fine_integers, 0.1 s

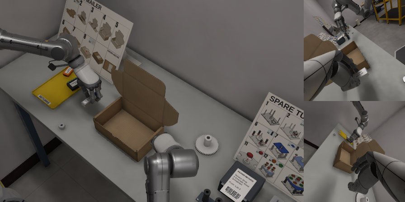R 566 -244 166, 25 8 -96, 34 93 17, 36, tips 14 25 134, 26 76 135, 7 77 135, -11 44 71. L 610 170 113, -1 -2 -100, -3 100 -2, 17, tips 15 -32 134, 26 -64 135, 7 -66 135, -11 -46 60. Base. Camera 61 -630 1202, 49 42 -76, 65 -76 0
56561,-24376,16591,5299,28505,1902,3554,1433,2469,13398,2560,7625,13526,701,7661,13502,-1121,4401,7083,61013,17019,11254,532,-31354,327,1705,1547,-3167,13386,2565,-6433,13529,667,-6551,13509,-1089,-4624,6024,0,0,0

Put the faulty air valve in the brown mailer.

56541,-24413,16555,5297,28505,1908,3557,1403,2486,13395,2559,7632,13524,698,7641,13522,-1121,4392,7044,61321,11883,11461,323,-31374,364,225,1348,-4770,12888,2383,-5629,13311,592,-5769,13190,-1087,-4597,6003,-4,-11,-2
